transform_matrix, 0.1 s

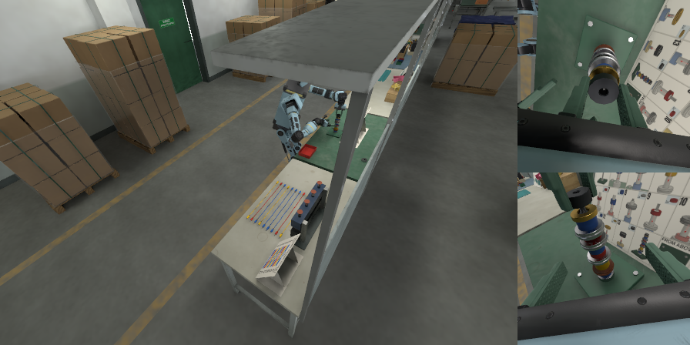R 441 -109 995, 74 60 -31, 63 -78 0, 110. L 500 -35 1053, 0 0 -100, 98 -18 0, 38. Base. Camera 442 -2267 2272, -28 67 -69, 94 32 -7
right matrix: 0.242 0.629 0.739 0.441 0.196 -0.778 0.597 -0.109 0.950 0.001 -0.311 0.995; gripper: 0.110
left matrix: 0.183 0.983 -0.003 0.500 0.983 -0.183 -0.004 -0.035 -0.004 -0.002 -1.000 1.053; gripper: 0.038
base: 0.000 0.000 0.000

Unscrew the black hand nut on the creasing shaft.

right matrix: 0.242 0.629 0.739 0.441 0.196 -0.778 0.597 -0.109 0.950 0.000 -0.312 0.995
left matrix: 0.183 0.983 -0.003 0.500 0.983 -0.183 -0.004 -0.035 -0.004 -0.002 -1.000 1.052; gripper: 0.036
